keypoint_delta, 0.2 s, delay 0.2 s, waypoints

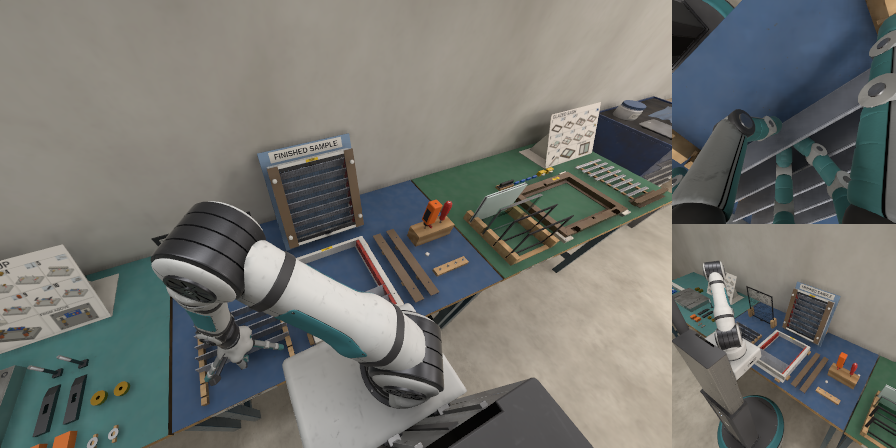R -294 881 202, 0 100 0, -38 0 92, 19, tips 0 -17 146, 112 -36 130, 10 14 147, -10 14 147, -113 -37 129. Base. Camera 922, 0 76 64, 100 0 0

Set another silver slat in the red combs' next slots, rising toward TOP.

R500500502493500515508501480t500510500i501500499m494491500r506491500l500500500 B500500500
